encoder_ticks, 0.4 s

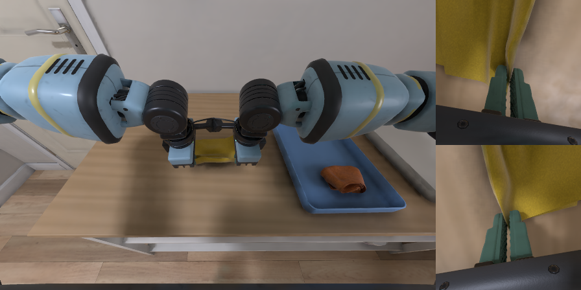R joints 136 26 -99 112 86 -79 -6, 497 -61 795, 18 5 -98, 98 4 18, 6. L joints 142 28 -105 115 89 -74 -2, 490 76 797, 19 -5 -98, -98 -4 -19, 7. Torso joints 250. Base. Head 0 49. Camera 239 0 1147, 66 0 -75, 0 -100 0
3596,2347,927,3318,3028,1149,1975,6,3661,2367,858,3351,3056,1204,2028,7,250,0,0,2048,2048,2601

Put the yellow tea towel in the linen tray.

3637,2340,968,3232,3131,1106,1896,7,3698,2367,901,3268,3166,1156,1925,7,249,0,0,2048,2047,2601
